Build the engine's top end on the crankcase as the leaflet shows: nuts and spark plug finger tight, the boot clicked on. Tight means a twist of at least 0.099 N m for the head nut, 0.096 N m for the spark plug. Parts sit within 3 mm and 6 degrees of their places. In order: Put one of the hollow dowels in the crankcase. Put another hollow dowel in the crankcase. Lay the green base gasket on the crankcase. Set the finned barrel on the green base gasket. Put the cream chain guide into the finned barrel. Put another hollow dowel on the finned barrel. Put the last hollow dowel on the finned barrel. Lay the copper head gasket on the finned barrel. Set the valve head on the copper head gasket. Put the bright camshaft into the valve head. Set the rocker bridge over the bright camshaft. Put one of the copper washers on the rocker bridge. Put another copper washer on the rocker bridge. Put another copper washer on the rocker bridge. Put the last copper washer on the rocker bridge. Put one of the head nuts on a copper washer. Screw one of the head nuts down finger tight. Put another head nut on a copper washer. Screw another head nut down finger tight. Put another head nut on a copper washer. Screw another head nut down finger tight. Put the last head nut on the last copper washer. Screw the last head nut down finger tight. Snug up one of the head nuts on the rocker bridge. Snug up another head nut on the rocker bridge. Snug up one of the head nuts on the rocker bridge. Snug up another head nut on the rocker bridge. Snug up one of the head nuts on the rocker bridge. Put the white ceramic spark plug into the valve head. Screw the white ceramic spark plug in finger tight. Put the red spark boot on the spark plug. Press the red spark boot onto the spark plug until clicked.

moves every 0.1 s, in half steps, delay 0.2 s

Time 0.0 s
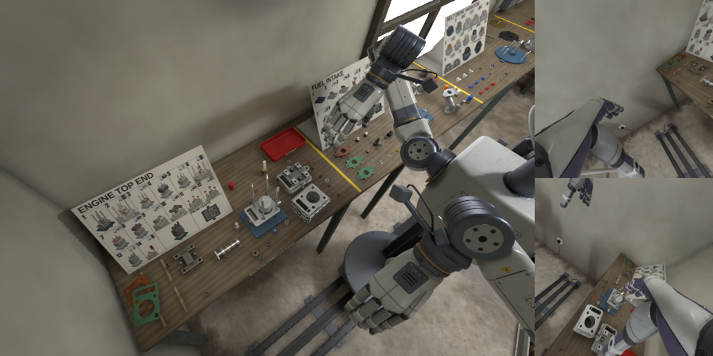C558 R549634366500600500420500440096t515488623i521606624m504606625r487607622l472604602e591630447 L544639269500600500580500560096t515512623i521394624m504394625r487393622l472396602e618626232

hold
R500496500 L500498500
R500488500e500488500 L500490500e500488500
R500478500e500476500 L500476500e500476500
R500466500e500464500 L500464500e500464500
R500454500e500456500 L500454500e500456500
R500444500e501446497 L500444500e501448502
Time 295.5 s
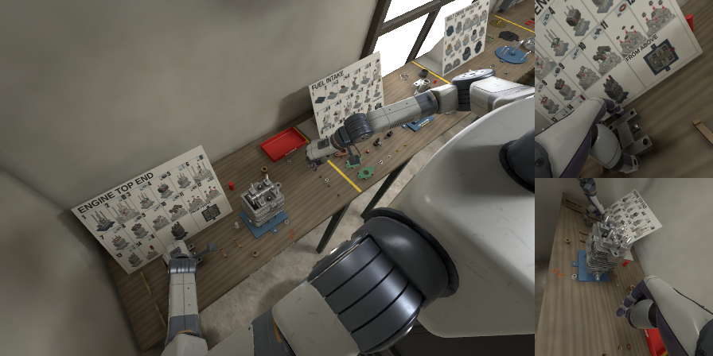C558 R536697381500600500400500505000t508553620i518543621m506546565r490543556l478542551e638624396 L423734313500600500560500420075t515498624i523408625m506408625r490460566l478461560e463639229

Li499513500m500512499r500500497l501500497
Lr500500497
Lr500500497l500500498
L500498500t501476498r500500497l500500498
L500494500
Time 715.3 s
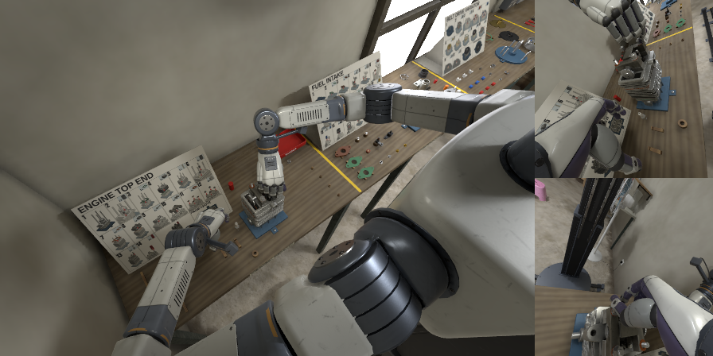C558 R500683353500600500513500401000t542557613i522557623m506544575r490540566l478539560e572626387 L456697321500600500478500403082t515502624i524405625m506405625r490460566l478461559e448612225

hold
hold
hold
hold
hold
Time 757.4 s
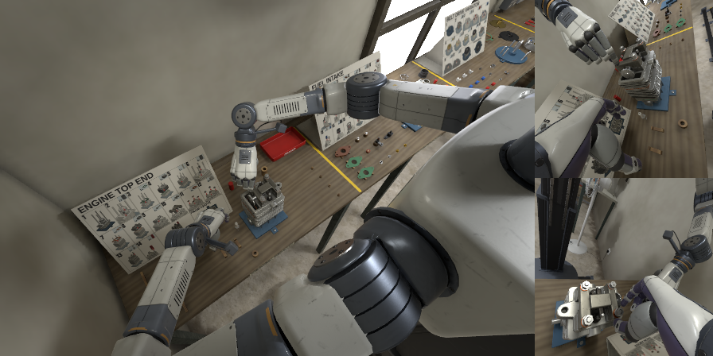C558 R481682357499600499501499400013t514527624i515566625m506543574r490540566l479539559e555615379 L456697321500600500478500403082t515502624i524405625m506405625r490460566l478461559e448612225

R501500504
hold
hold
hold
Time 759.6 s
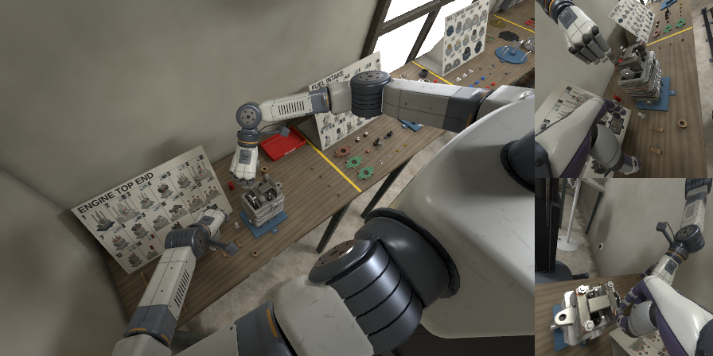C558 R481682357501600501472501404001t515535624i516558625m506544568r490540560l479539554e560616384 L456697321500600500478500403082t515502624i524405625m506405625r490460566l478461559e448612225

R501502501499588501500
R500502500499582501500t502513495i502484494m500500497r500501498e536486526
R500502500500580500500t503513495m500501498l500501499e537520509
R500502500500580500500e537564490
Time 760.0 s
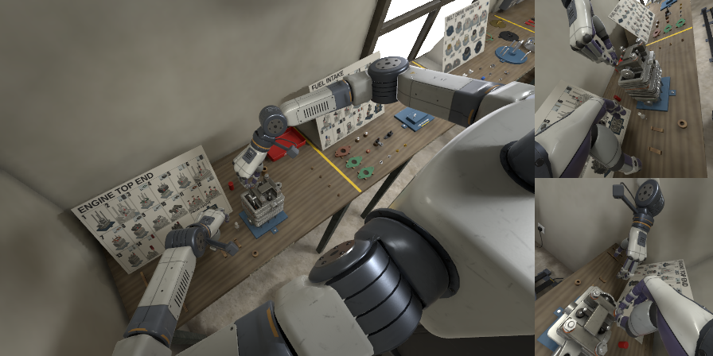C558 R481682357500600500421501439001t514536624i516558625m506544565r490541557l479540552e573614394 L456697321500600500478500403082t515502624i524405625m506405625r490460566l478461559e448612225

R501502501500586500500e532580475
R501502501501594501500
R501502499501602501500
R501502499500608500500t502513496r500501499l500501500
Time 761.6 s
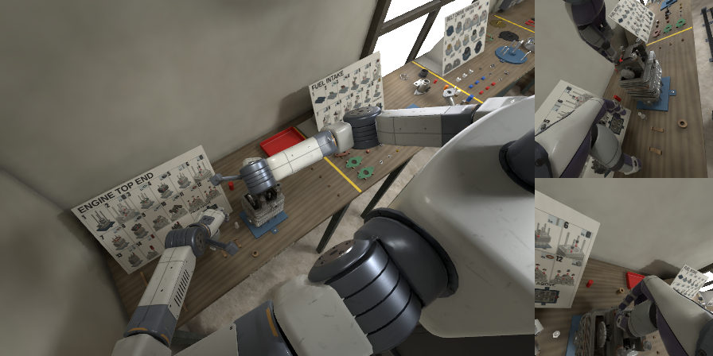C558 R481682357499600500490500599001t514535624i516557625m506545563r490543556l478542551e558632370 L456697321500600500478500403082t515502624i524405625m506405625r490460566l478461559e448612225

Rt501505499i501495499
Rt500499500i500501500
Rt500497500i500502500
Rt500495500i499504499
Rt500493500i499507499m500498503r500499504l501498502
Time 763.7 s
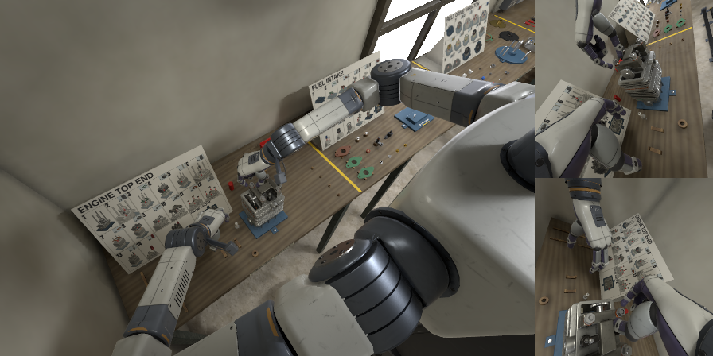C558 R481682357501600501400501502013t515527624i515567625m507543574r490540566l479539560e577616395 L456697321499600500478500403082t515502624i524405625m506405625r490460566l478461559e448612225

R497498500499430501500
R499498499499430501500
R500498497499428501500e486546474
R501500499499418499500e471550464
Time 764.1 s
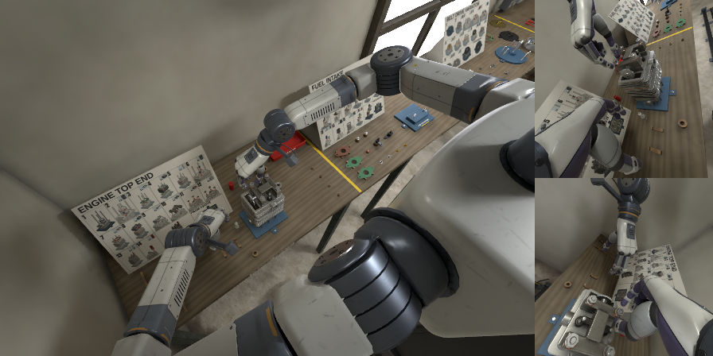C558 R481682357501600501412501452013t515527624i515567625m507543574r490540566l479539560e574608397 L456697321500600500478500403082t515502624i524405625m506405625r490460566l478461559e448612225

R500500500499404499500e446534452
R499500501500394500500e421510440
R496500501500390500500e404492426
R497502500500402500500e407486420
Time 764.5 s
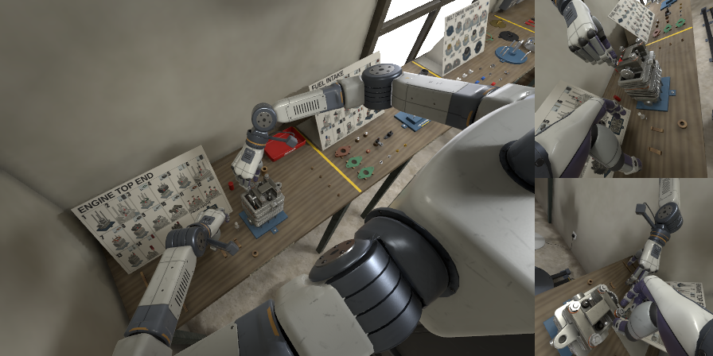C558 R481682357501600500448501415013t515527624i515567625m507543574r490540566l479539560e569616391 L456697321499600500478500403082t515502624i524405625m506405625r490460566l478461559e448613225

R500502500500422500500e421484426
R501500501501450499500
R503502503503476500500
hold
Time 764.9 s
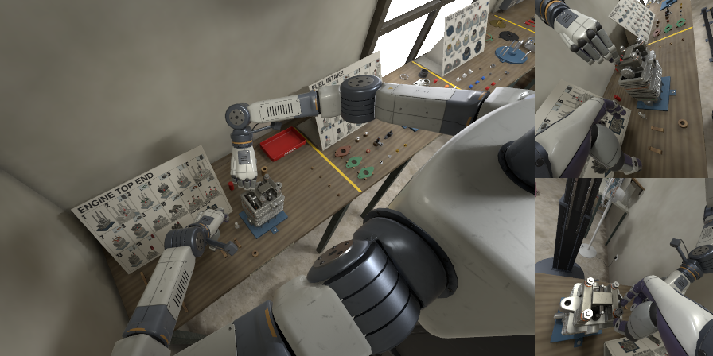C558 R481682357500600499513499401013t515527624i515567625m507543574r490540566l479539560e553614377 L456697321500600500478500403082t515502624i524405625m506405625r490460566l478461559e448612225

hold
hold
hold
hold
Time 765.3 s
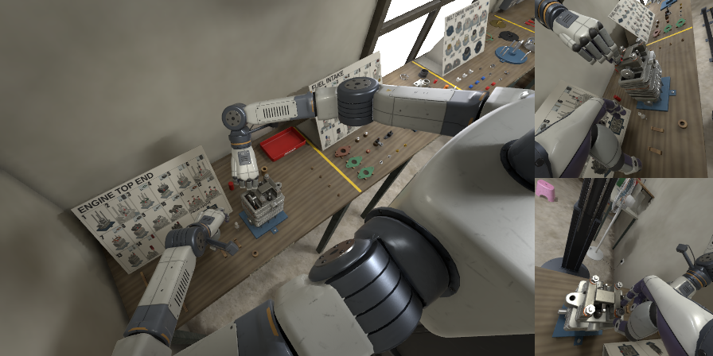C558 R481682357500600500519500402013t515527624i515567625m507543574r490540566l479539560e550614374 L456697321500600500478500403082t515502624i524405625m506405625r490460566l478461559e448612225

R499500499
R499500499
hold
hold
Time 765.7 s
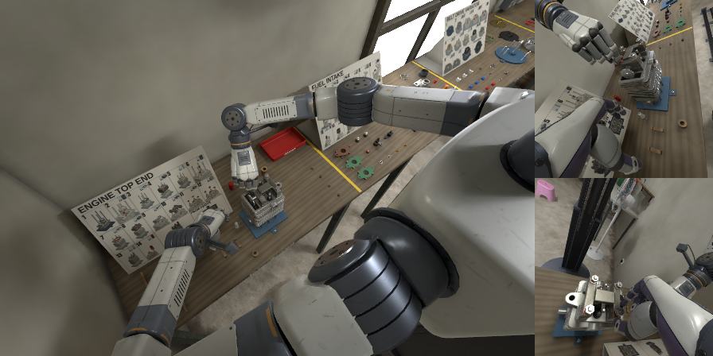C558 R481682357500600500519500402013t515527624i515567625m507543574r490540566l479539560e550614374 L456697321500600500478500403082t515502624i524405625m506405625r490460566l478461559e448612225

Rt500505500i500496500
hold
Ri500496500
Rt500504500i500496500
Rt500504500i500496500
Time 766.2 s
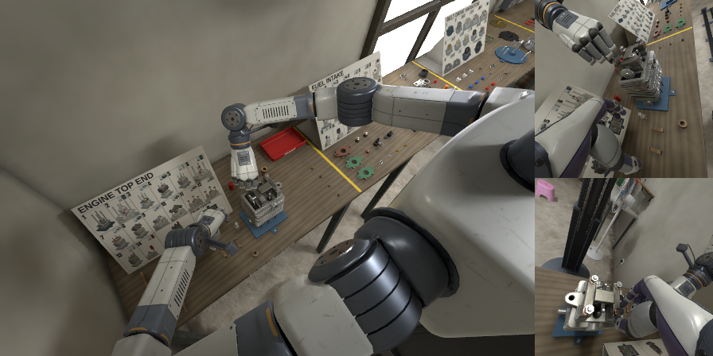C558 R481682357500600500519500402008t515531624i515564625m507543574r490540566l479539560e549614374 L456697321500600500478500403082t515502624i524405625m506405625r490460566l478461559e448612225

Rt500504500i501496500
Rt500502500i501495500
Rt500503499i500497499
Rt501509497i501491497m500500498r500500498l500501498
Rt501515494i502486494m500500497r500500497l500500497
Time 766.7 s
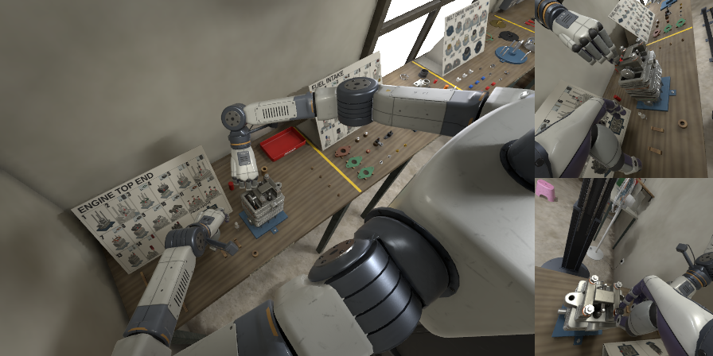C558 R481682357500600500519500402002t515534625i516560626m507543574r490540566l479539560e549614374 L456697321500600500478500403082t515502624i524405625m506405625r490460566l478461559e448612225

R499500501500504500500t501516495m500500497
R500500500500522500500i502485495m500500497r500500497l501500497
R500500500500544500500m500500497r500500497
R500500500500572500500t501515495m500500497l501501498
R500502500500594500500m500500497r500500497l500500498e587512577
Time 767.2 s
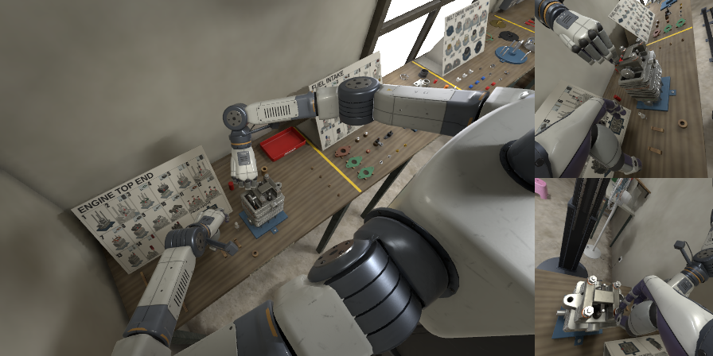C558 R481682357500600500515500401000t515536624i516559625m507543571r490540563l479539556e551614375 L456697321500600500478500403082t515502624i524405625m506405625r490460566l478461559e448612225

R500502500499608501500e595504576
R500500500499606501500m500500497r500501497l500500498e583492564
R500500500499596501500e564484550
R499502499499586501500t502515494m500500497l500501499
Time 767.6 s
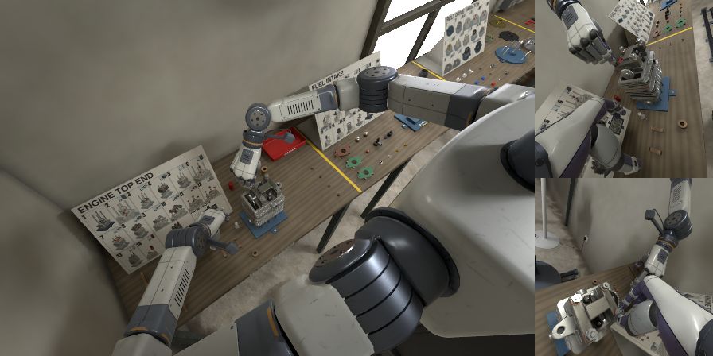C558 R481682357500600501452501412000t515536624i516558625m507544567r491540559l479539553e565616388 L456697321499600500478500403082t515502624i524405625m506405625r490460566l478461559e448612225

R499502499499580501500m500501498r499501499l500501499e535492522
R500502497499580501500e534532504
R500502497499582499500e533562488
R499502499500588500500t503516495i502487495m500501499r500501499l500501499e523568478
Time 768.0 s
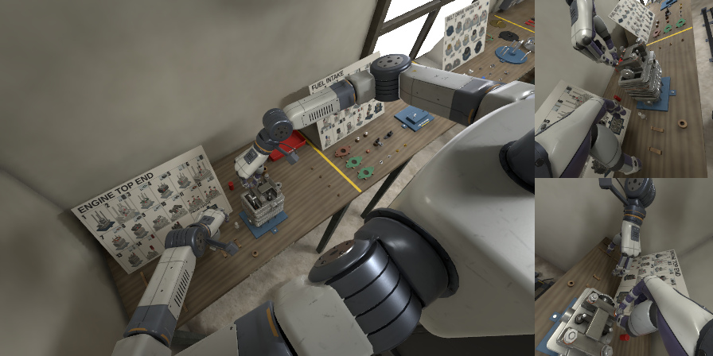C558 R481683357500600501413500451001t514535624i516558625m507544564r490541557l479540552e575613396 L456697321500600500478500403082t515502624i524405625m506405625r490460566l478461559e448612225

R499500499500596500500
R499500499500604500500
R499500499500608500500
R499500499501610499500t505516495r500501499e456552437
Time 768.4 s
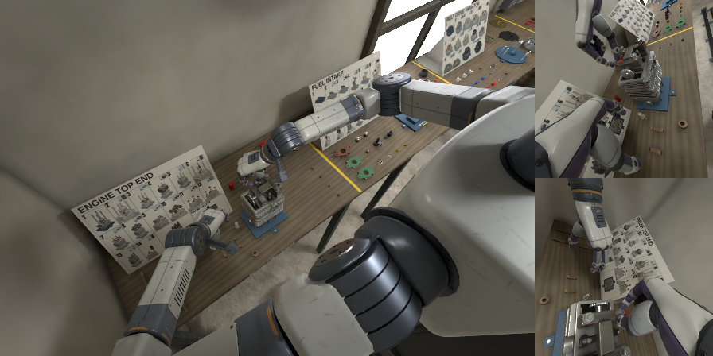C558 R481682357500600500400500508001t513536624i516558625m507545563r490542556l478541551e580624393 L456697321500600500478500403082t515502624i524405625m506405625r490460566l478461559e448612225

R499500499501610499500e444542429
R499502499501612499500e431526428
R499502499500612497500e419494439
R499502499500600497500e419480447
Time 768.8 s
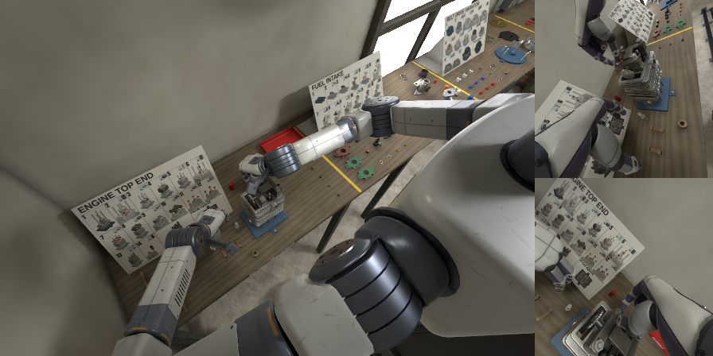C558 R481682357499600499429500571001t514535624i516558625m507546563r490543556l478542551e574634382 L456697321499600500478500403082t515502624i524405625m506405625r490460566l478461559e448612225

R499500499502582496500e432474457
R499500499503554497500e454480469
R499500499500528497500e473486484
R499500499500510497500
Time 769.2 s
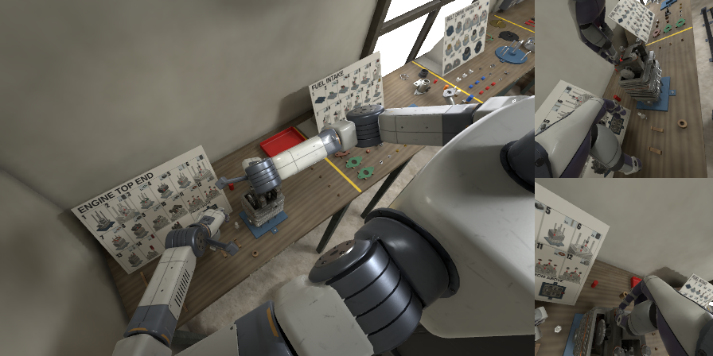C558 R481682357499600500477500597001t514536624i516558625m507546563r490543556l478542551e561633372 L456697321499600500478500403082t515502624i524405625m506405625r490460566l478461559e448612225

hold
Rt506516495
Rt505512496i502490496
Rt501504499i500496499
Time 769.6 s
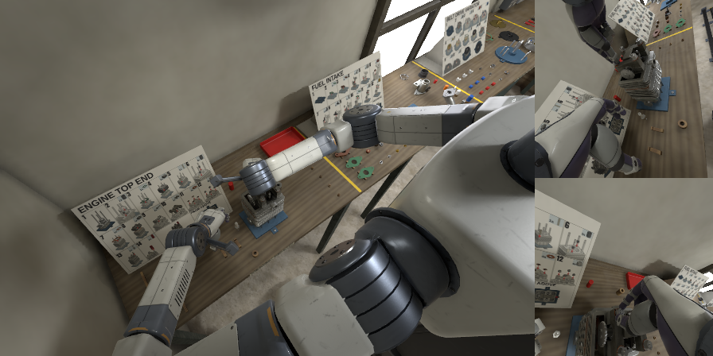C558 R481682357499600500489499599001t514536624i516558625m507546563r490543556l478542551e558631370 L456697321499600500478500403082t515502624i524405625m506405625r490460566l478461559e448612225

Rt500499500i500501500
Rt500497500i500503500
Rt500495500i499505500
Rt501492500i499507500m500498503r500498504l500499504
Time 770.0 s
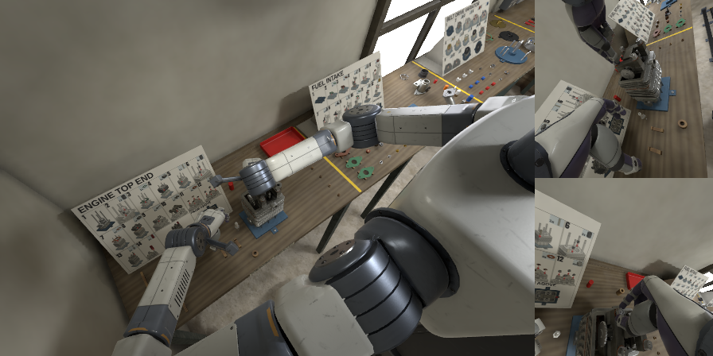C558 R481682357499600501489499599003t514535624i516559626m507546563r490543556l478542551e558631370 L456697321499600500478500403082t515502624i524405625m506405625r490460566l478461559e448612225

Rt501494500i500505500m500499504r500499503l500499503
Rt501497500i500502500m499500506r500498507l501498506
R503500500500496500500m499500504r500499504l500499503
R501500501500480500500m500498505l500500503
